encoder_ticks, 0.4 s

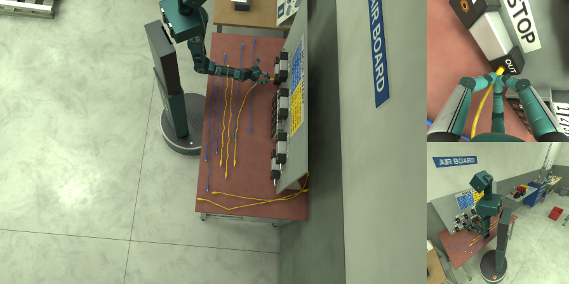R joints 34 -1 88 44 -60 22, 510 -192 86, 77 -41 -49, -20 -88 43, 0, tips 0 -10 153, 1 1 150, -8 5 154. Torso joints 805. Base. Camera -346 -1001 2122, 15 26 -95, 90 -43 3
2431,2037,3045,2549,1361,2303,0,0,-10,153,1,1,150,-8,5,154,805,0,0,2048

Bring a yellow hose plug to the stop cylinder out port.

2431,2054,3027,2551,1367,2300,0,0,-3,149,-3,-1,148,2,-1,148,805,0,0,2048
